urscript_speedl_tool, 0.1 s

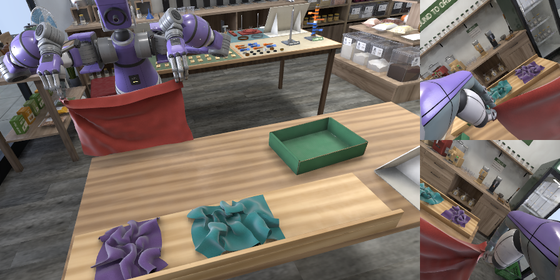R -519 326 787, 5 97 -25, 21 -26 -94, 0, tips 15 41 123, 16 55 124, 7 45 63, -10 44 55. L -138 326 873, 6 97 -25, -21 26 94, 0, tips 16 -44 122, 21 -57 126, 4 -56 125, -12 -52 122. Base. Camera 658, -4 57 82, 100 7 0

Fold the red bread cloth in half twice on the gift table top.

speedl(in_tool([0.000, 0.000, 0.000, 0.00, 0.00, 0.00]), a=5) # right
rq_move(255) # right
set_thumb([0.000, 0.000, 0.000]) # right
set_index([0.000, 0.000, 0.000]) # right
set_middle([0.000, 0.000, 0.000]) # right
set_ring([0.000, 0.000, 0.000]) # right
speedl(in_tool([0.000, 0.000, 0.000, 0.00, 0.00, 0.00]), a=5) # left
rq_move(255) # left
set_thumb([0.000, 0.000, 0.000]) # left
set_index([0.000, 0.000, 0.000]) # left
set_middle([0.000, 0.000, 0.000]) # left
set_ring([0.000, 0.000, 0.000]) # left
set_base([0.000, 0.000, 0.00])
